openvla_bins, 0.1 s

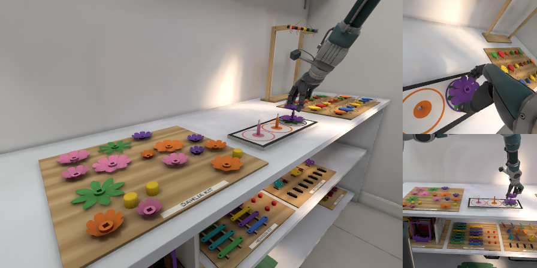R 361 -109 806, -19 93 32, 7 -31 95, 72, tips 15 2 125, 24 90 125, 6 87 126, -10 41 60, -21 40 55. Base. Camera 261, -2 -94 -35

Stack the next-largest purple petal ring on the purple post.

128 129 128 128 128 128 151 128 128 128 128 128 128 128 128 128 128 128 128 128 128 128 128 128 128
